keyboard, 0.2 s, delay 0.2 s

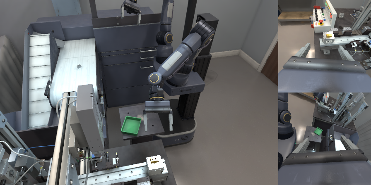R -59 433 1185, -4 55 -84, -87 -43 -25, 110. L 78 643 469, 2 51 -86, -100 2 -1, 98. Camera 1660, -1 67 74, 100 1 0

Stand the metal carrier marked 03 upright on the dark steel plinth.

L> a4 f22 s22 q2
